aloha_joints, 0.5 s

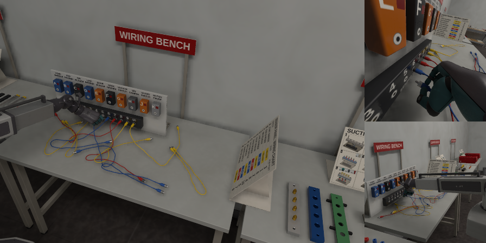R joints -4 81 185 -39 -53 101, 839 -27 57, 44 14 -89, 31 -95 0, 0, tips 20 36 104, 19 59 104, 7 33 70, -8 29 64, -17 31 57. Torso joints 680. Base. Camera -1 -1159 1047, 68 44 -58, 57 -82 6
[-0.071, 1.416, 0.185, -0.674, -0.923, 1.770, 0.00, 0.020, 0.036, 0.104, 0.019, 0.059, 0.104, 0.007, 0.033, 0.070, -0.008, 0.029, 0.064, -0.017, 0.031, 0.057, 0.680, 0.000, 0.000, 0.000]

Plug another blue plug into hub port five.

[-0.079, 1.413, 0.205, -0.679, -0.927, 1.780, 0.00, 0.020, 0.041, 0.100, 0.020, 0.054, 0.102, 0.007, 0.033, 0.070, -0.008, 0.029, 0.063, -0.016, 0.031, 0.057, 0.680, 0.000, 0.000, 0.000]
